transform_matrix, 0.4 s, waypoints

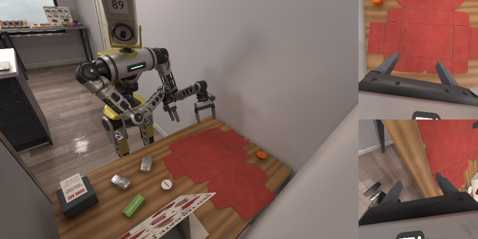R 258 171 881, 58 -1 -82, 75 -38 54, 87. L 452 238 953, 49 -13 -86, -45 -89 -12, 96. Base. Camera 806 -519 1567, -47 63 -61, 76 65 8
right matrix: 0.314 0.753 0.578 0.258 0.925 -0.380 -0.008 0.171 0.213 0.537 -0.816 0.881; gripper: 0.087
left matrix: 0.750 -0.449 0.486 0.452 -0.446 -0.886 -0.131 0.238 0.489 -0.119 -0.864 0.953; gripper: 0.096
base: 0.000 0.000 0.000

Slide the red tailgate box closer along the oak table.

right matrix: 0.314 0.747 0.586 0.258 0.925 -0.379 -0.013 0.172 0.212 0.547 -0.810 0.881
left matrix: 0.888 -0.326 0.323 0.429 -0.307 -0.945 -0.110 0.267 0.342 -0.001 -0.940 0.936
